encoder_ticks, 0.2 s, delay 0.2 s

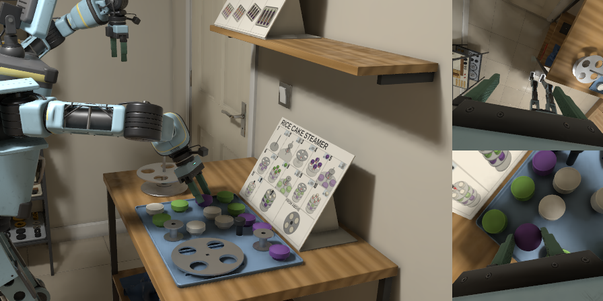R joints 108 41 -116 99 -121 76 114, 544 -310 44, 34 -37 -87, -73 -68 1, 53. L joints 134 45 -88 81 -72 115 -140, 481 309 403, 0 0 -100, 0 -100 0, 110. Torso joints 486. Base. Camera -163 -1718 725, 46 83 -32, 88 -48 2
3279,2520,727,3174,671,2917,3345,53,3575,2561,1044,2971,1232,3354,461,110,486,0,0,2048

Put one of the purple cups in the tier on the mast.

3325,2529,729,3197,708,2942,3329,50,3574,2560,1043,2971,1231,3353,460,110,486,0,0,2048
